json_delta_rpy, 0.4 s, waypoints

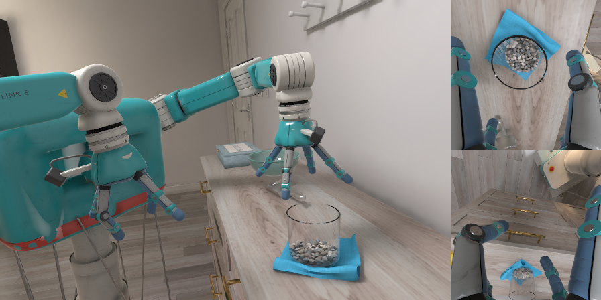R 384 -108 1018, 8 13 -99, -21 97 11, 64, tips 0 -39 123, 95 0 110, 0 39 123, -90 0 114. L 555 166 1021, 2 4 -100, 3 -100 -4, 126, tips 0 73 124, 93 0 112, 0 -73 123, -93 0 112. Camera 788 -381 1215, -59 78 -20, 80 59 -9

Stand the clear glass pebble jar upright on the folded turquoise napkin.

{"right": {"position": {"x": 0.1, "y": 0.4, "z": 0.1}, "grip": 0.52, "thumb": {"thumb_x": 0.0, "thumb_y": -0.1, "thumb_z": 0.0}, "index": {"index_x": 1.7, "index_y": 0.0, "index_z": -1.7}, "middle": {"middle_x": 0.0, "middle_y": 0.8, "middle_z": -0.1}, "ring": {"ring_x": -4.1, "ring_y": 0.0, "ring_z": -3.6}}, "left": {"position": {"x": -77.0, "y": 17.0, "z": 45.5}, "rotation": {"roll": 0.0, "pitch": 0.2, "yaw": 0.0}, "index": {"index_x": 3.5, "index_y": 0.0, "index_z": -3.6}, "middle": {"middle_x": 0.0, "middle_y": 0.1, "middle_z": 0.1}, "ring": {"ring_x": -3.6, "ring_y": 0.0, "ring_z": -3.7}}}
